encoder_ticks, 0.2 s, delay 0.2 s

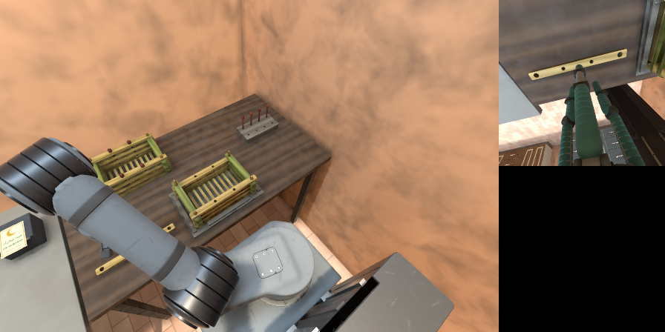R joints -73 49 46 108 -9 31 -12, 436 299 98, -1 -1 -100, 49 -87 1, 47. Torso joints 856. Base. Camera -2 126 861, 48 -35 -80, -59 -80 0
1215,2603,2575,3271,1945,2403,1912,47,856,0,0,2048

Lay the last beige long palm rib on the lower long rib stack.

1213,2603,2648,3253,1976,2330,1923,47,856,0,0,2048
